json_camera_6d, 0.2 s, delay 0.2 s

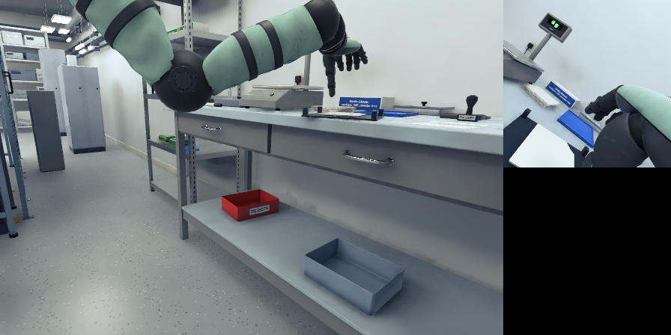R 235 -238 756, 31 66 69, 46 -74 50, 96, tips 15 -12 123, 26 105 124, 5 106 125, -16 106 122, -40 102 103. Base. Camera 715, 2 -97 -25
{"arm": {"position": [0.235, -0.238, 0.756], "rotation": [-0.835, -0.164, 0.526, 0.458, -0.736, 0.499], "gripper": 0.096, "thumb": [0.015, -0.012, 0.123], "index": [0.026, 0.105, 0.124], "middle": [0.005, 0.106, 0.125], "ring": [-0.016, 0.106, 0.122], "little": [-0.040, 0.102, 0.103]}, "base": [0.000, 0.000, 0.000]}

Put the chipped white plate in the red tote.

{"arm": {"position": [0.227, -0.239, 0.758], "rotation": [-0.853, -0.150, 0.499, 0.434, -0.734, 0.522], "gripper": 0.096, "thumb": [0.015, -0.012, 0.123], "index": [0.026, 0.105, 0.124], "middle": [0.005, 0.106, 0.125], "ring": [-0.016, 0.106, 0.122], "little": [-0.040, 0.102, 0.103]}, "base": [0.000, 0.000, 0.000]}
